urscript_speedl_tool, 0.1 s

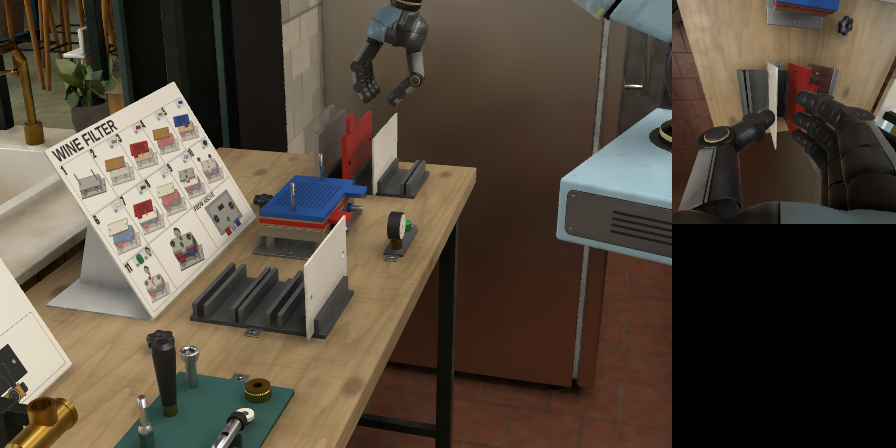R 82 476 1785, -24 97 7, -92 -25 30, 23, tips 0 -25 176, 30 23 178, 0 22 178, -30 23 178. Camera 684, -1 39 92, 100 2 0

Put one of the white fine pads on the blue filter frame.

speedl(in_tool([-0.096, -0.025, 0.099, 0.00, 0.00, 0.00]), a=5)
rq_move(216)
set_thumb([0.000, 0.000, 0.000])
set_index([0.000, 0.000, 0.000])
set_middle([0.000, 0.000, 0.000])
set_ring([0.000, 0.000, 0.000])
